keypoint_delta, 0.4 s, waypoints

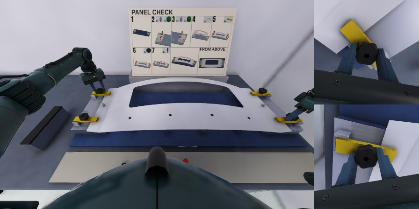R 640 398 309, 1 100 0, -90 0 -44, 35. L -349 398 508, 0 100 -1, -78 0 -62, 35. Base. Head 0 46. Camera 494, 0 72 70, 100 0 0

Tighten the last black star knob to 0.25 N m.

R498500495490499455511499549 L498500500525500543477499464 B500500500 E501498
